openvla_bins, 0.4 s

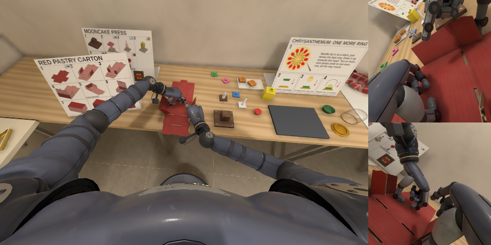R 20 -59 676, -20 -19 96, -23 -95 -23, 62, tips 14 -6 124, 15 98 126, 6 44 74, -10 40 66, -21 39 60. L -37 -117 772, 18 46 87, -97 21 9, 11, tips 18 -27 104, 18 -63 108, 6 -44 74, -10 -40 66, -22 -39 59. Base. Camera 613, 0 -50 -87

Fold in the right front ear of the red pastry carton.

116 106 136 128 150 167 160 128 129 129 128 128 128 128 128 128 128 128 128 128 128 128 128 128 128 128 128 128 43 128 128 128 128 128 128 128 128 128 128 128 128 128 128 128 128 128 128
